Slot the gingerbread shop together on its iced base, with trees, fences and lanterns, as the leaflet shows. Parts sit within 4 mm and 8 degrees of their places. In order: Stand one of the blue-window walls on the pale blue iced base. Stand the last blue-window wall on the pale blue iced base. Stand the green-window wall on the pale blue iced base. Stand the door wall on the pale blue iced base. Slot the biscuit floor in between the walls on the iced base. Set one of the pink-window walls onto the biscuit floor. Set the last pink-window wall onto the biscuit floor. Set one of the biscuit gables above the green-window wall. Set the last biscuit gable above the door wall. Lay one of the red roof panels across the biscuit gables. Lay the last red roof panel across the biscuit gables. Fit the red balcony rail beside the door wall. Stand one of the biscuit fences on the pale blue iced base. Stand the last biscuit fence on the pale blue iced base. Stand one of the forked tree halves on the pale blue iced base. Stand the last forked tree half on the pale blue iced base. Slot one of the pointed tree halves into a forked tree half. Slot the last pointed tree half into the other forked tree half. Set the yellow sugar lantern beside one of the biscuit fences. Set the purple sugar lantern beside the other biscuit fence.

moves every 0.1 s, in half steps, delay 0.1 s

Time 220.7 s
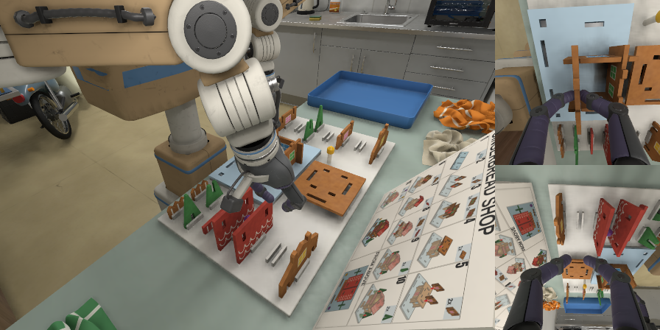C537 R510583332521594527422500562018t500482646i500517646e443508319 L508599417499600500579500438002t500509645i500491645e546504443

L498508502
L498510502
L500512502
L500514502
L498514502
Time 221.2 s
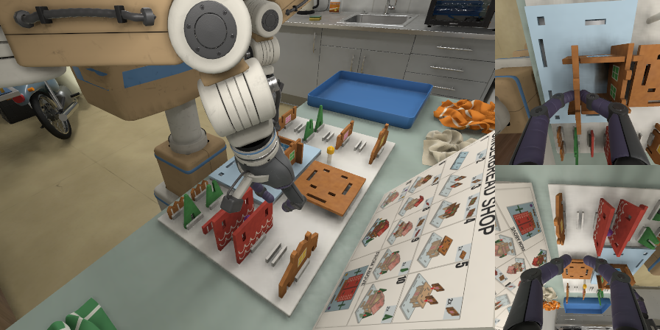C537 R510583332521594527422500562018t500482646i500517646e443508319 L508602416499600500579501438002t500509645i500491645e546506443

L498512502
L500512504
L500514504
L500514502
L498510502
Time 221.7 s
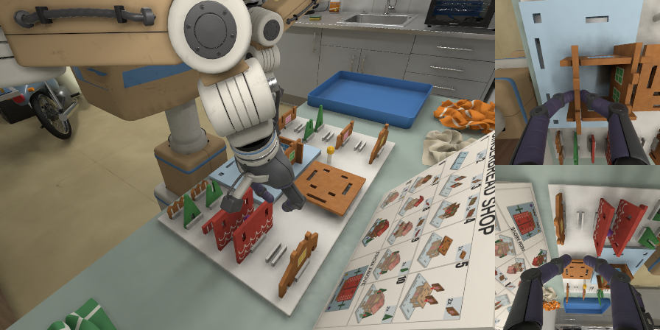C537 R510583332521594527422500562018t500482646i500517646e443508319 L508606417499600500579501438002t500509645i500491645e546510442

L498508502
hold
L500502502
hold
hold
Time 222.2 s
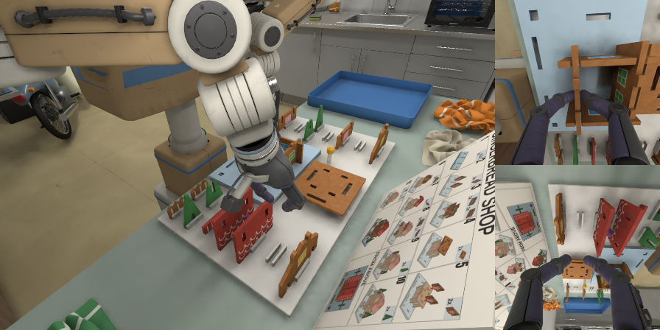C537 R510583332521594527422500562018t500482646i500517646e443508319 L508608416499600500579500438002t500509644i500491645e546511442

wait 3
L498498504
Lt500484492i500522489
Lt500494498i500508497
Lt500501500i500499500
Lt500503500i500497500
Lt500504500i500496500
hold
Lt500502500
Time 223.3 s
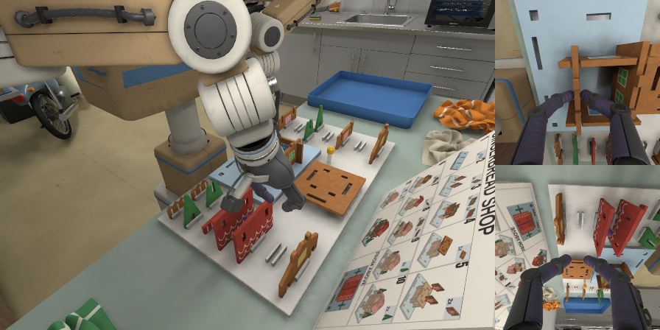C537 R510583332521594527422500562018t500482646i500517646e443508319 L507608416499600500579500438009t500513645i500487645e546511442

Lt500503500i500497500
Lt500503501i500497501
Lt500503501
Li500498501
hold
Lt500501500
L500496502
L500492502
L500484504
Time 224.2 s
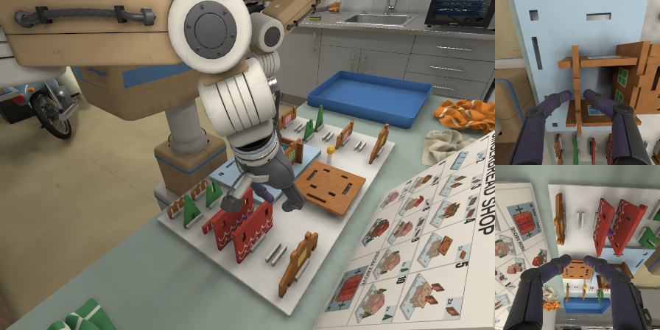C537 R510583332521594527422500562018t500482646i500517646e443508319 L508608416499600500579500438018t500518646i500483646e546511442

L498472504
L498462502t500502500i500498500
L502460500500496500500
L508462498500492500500t500505500i500494500
L516470492500484502500
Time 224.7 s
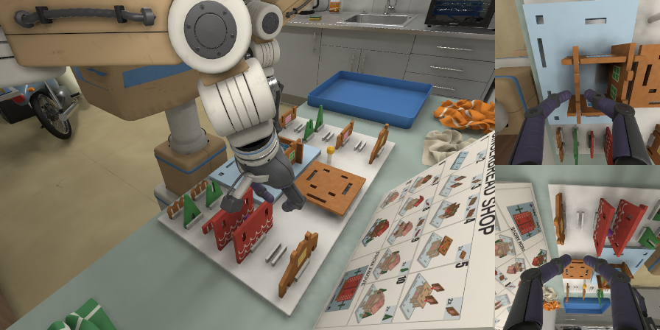C537 R510583332521594527422500562018t500482646i500517646e443508319 L508601416499600499580500440022t500520646i500482647e547505444

L524478485502476500500t500505500i500494500e506482510
Re504494502 L527486481502468500500t500507500i500493500
L529490479500464500500
L531492477500464500500t500509500i500491500
L531492479500466500500t500505500i500494500
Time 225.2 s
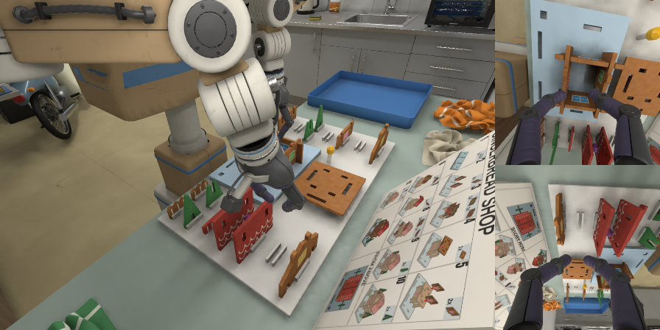C537 R510583332521594527422500562018t500482646i500517646e443507319 L514597411499600500592501461039t500528646i500473647e548502446

L533492477500464498500t500510500i500489500
L531492479500464498500t500505500i500495500
L531492477500464498500t500511500i500489500
L531492477498464500500t500505500i500495500
L531492479498464500500t500512500i500488500
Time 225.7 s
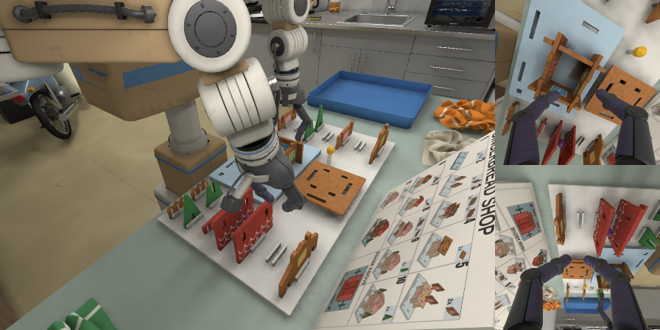C537 R510583332521594527422500562018t500482646i500517646e443507319 L523595404499600500600501492063t500541646i500461647e548503446

L531492479500464498500t500504500i500495500e494490494
L533494477500464498500t500511500i500488500
L531498477500466498500t500505500i500494500
L529506477500464500500t500511500i500489500
L529510477500464498500t500504500i500495500
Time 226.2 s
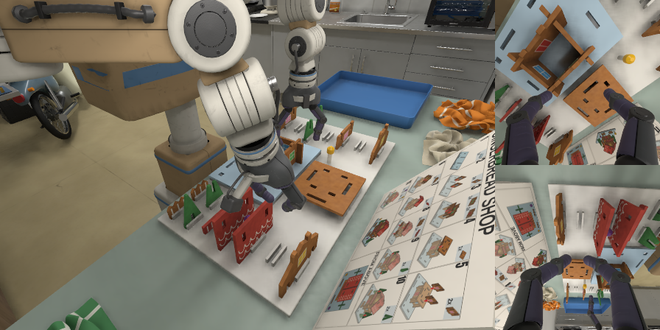C537 R510583332521594527422500562018t500482646i500517646e443507319 L531594397500600500597500524087t500552646i500449647e547503444

L529514475500464498500t500509500i500490500
L529514475498466498500t500503500i500496500
L529516475498464500500t500509500i500491500
L531516475498464498500t500503500i500496500
L531516475500464498500t500510499i500491499
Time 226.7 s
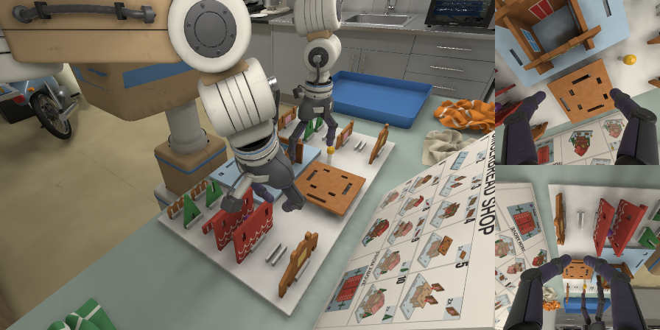C537 R510583332521594527422500562018t500482646i500517646e443507319 L539599390499600500584500554108t500563646i500438647e543508439

L529514477500466498500t500503500i500496500
L527514477498466498500t500506500i500491499
L523514481498470498500i500496500
L520510485498476498500t500505500i500494500
L512504492500486500500t500504500i500497500
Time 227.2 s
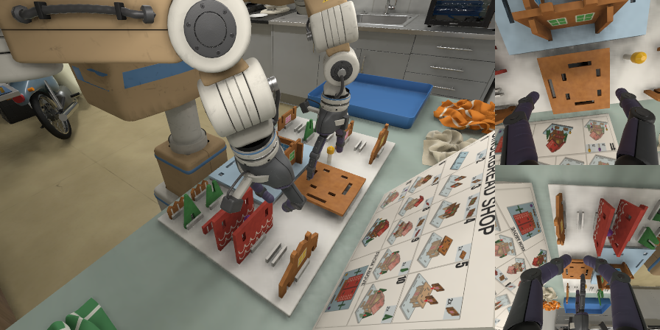C537 R510583332521594527422500562018t500482646i500517646e443507319 L546603383500600501565499576126t500571646i500429647e536514433

L506500498500492500500
hold
hold
hold
hold
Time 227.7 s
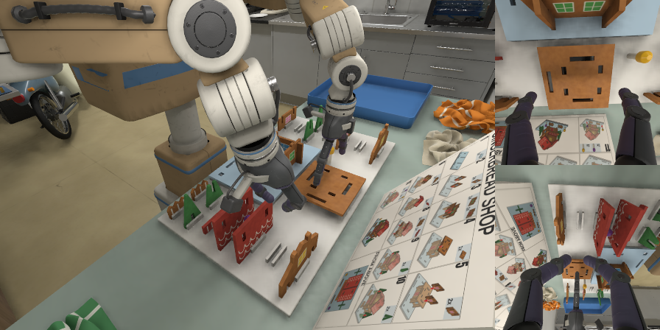C537 R510583332521594527422500562018t500482646i500517646e443507319 L548604382500600501561499579127t500574646i500426646e534515431

hold
L496496508
hold
hold
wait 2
Lt500505497i500495498
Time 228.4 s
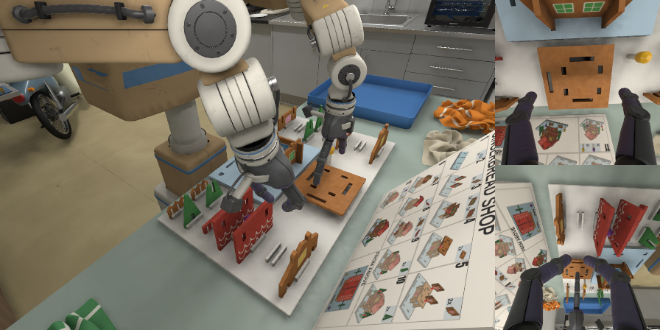C537 R510583332521594527422500562018t500482646i500517646e443507319 L548604382500600501561499579127t500574646i500426646e534515432

Lt500514492i500486493
Lt500523484i500477486
Lt500523482i500477484
Li500483487
Lt500506494i500491493
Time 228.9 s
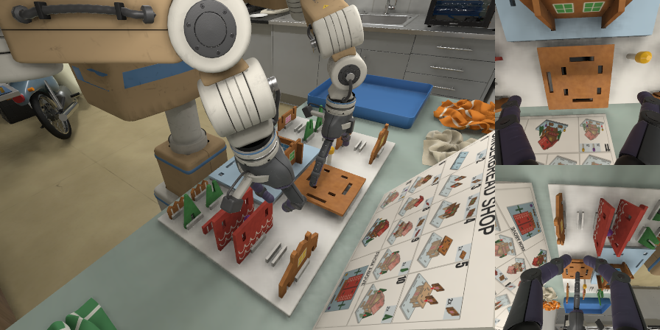C537 R510583332521594527422500562018t500482646i500517646e443507319 L548604382500600501561499579127t500600628i500401632e534515432

hold
hold
L496506508498500496500i500501501
L496516508494500492500t500496503i500504503
L496530506490500488500i500506504
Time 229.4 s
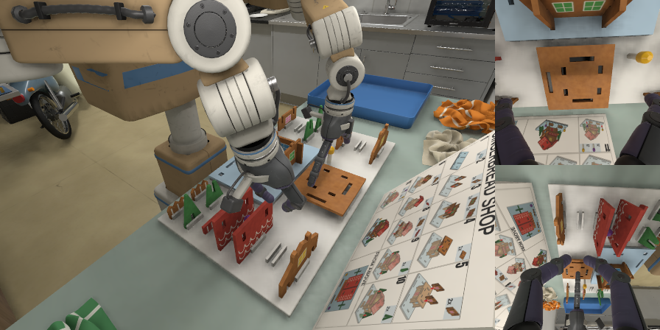C537 R510583332521594527422500562018t500482646i500517646e443507319 L548606382503600499561499579127t500601627i500399629e536516433

L496542504488500486500t500496504i500505503
L496546502488500484500t500499501i500501500
L496544502488500486500t500494504i500507504
L498540502492500490500t500499501i500500499
L500532502t500496503i500507504
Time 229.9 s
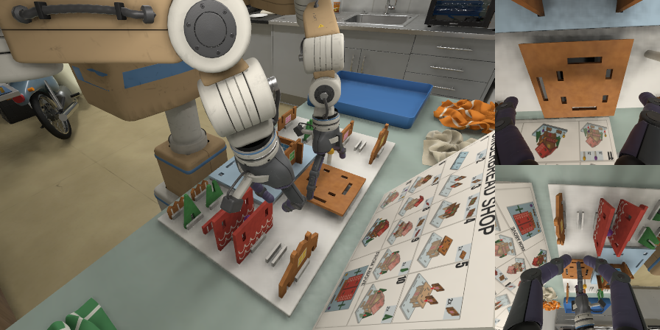C537 R510583332521594527422500562018t500482646i500517646e443507319 L547617382514599490561499579127t500594632i500406634e541522437

L498526502498500498500t500502499i500499500
L498522502t500501500i500500501
L498516504t500501500i500498499
L500510504t500499501
hold
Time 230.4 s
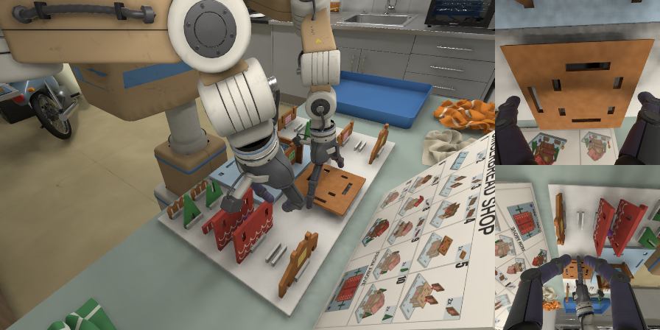C537 R510583332521594527422500562018t500482646i500517646e443507319 L547623382514598489561499579127t500595632i500406634e539527437

L498498504
hold
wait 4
L500498502
hold
L500496504
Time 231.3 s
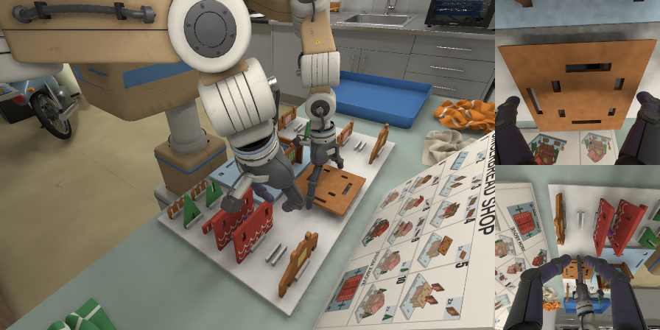C537 R510583332521594527422500562018t500482646i500517646e443507319 L547623381514598489561500579127t500594632i500406634e539527437

L500496504
hold
Lt500497503i500503502
L500496504t500495503i500505503
L502496506t500495504i500504502
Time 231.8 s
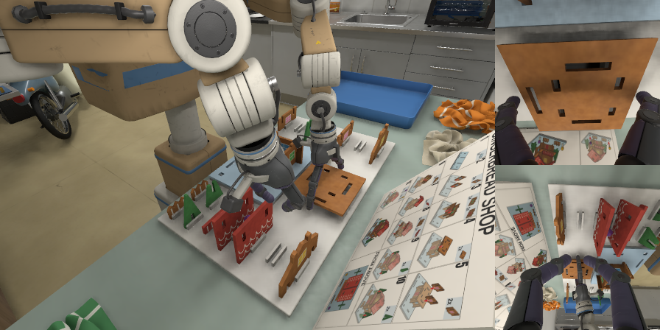C537 R510583332521594527422500562018t500482646i500517646e443507319 L548623381514598489561500579127t500592635i500408635e539527437

Lt500494504i500503502
Lt500497503i500506504
Lt500496503
Lt500496503i500505504
Lt500498501i500502501
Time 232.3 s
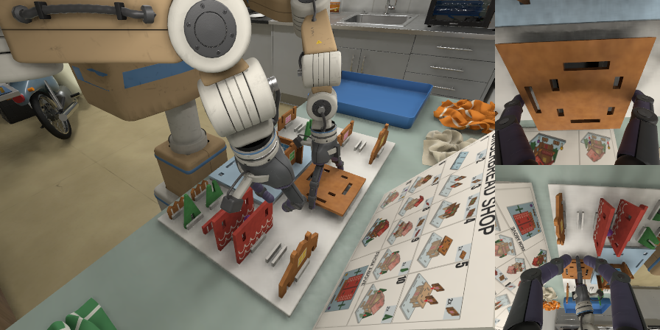C537 R510583332521594527422500562018t500482646i500517646e443507319 L548623382514598489561500579127t500586639i500414639e539527437

Lt500490505i500515507
Lt500481507i500530510
Lt500475509i500539511
hold
Lt500476509i500538511
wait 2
L498498504
L498494504
L500488504
L500480504
L498476504
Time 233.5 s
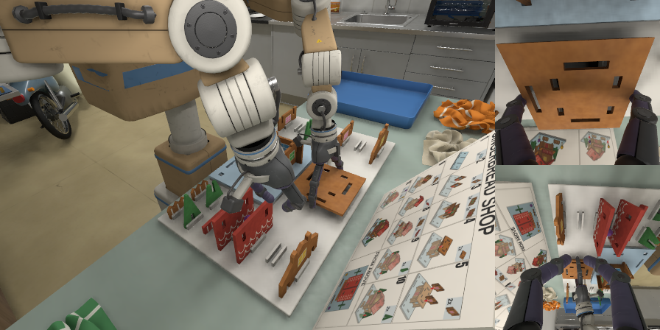C537 R511583332521594527422500562018t500482646i500517646e443507319 L548622382515598489561500579127t500584640i500416640e540525437

L498476504e502482498
L498480504
L498486504
hold
hold
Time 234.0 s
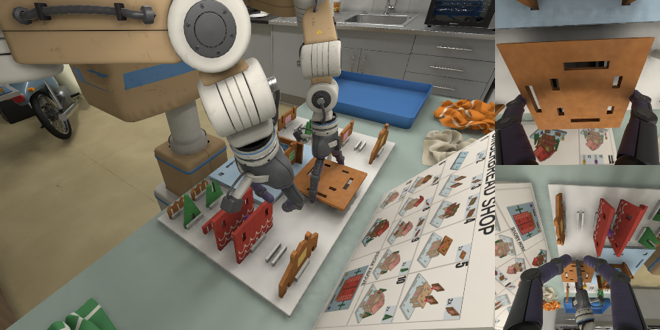C537 R510583332521594527422500562018t500482646i500517646e443507319 L548618382515598489561500579127t500584640i500416640e541522438

hold
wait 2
L500486504
L500474504
L500458504
L500444504
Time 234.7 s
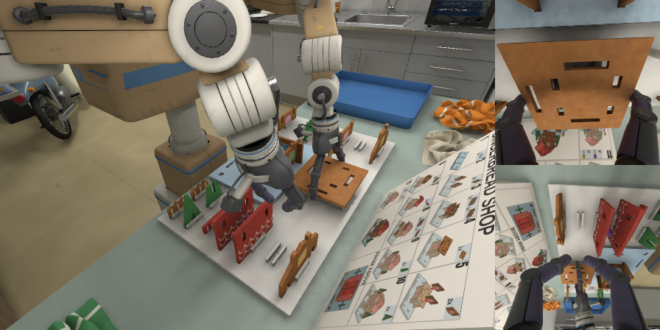C537 R511583332521594527422500562018t500482646i500517646e443507319 L548613382515598489561500579127t500584640i500416640e542520438

L500432504
L498430504500502500500
L496438506500506500500
L492448510500510500500
L486466516500516500500
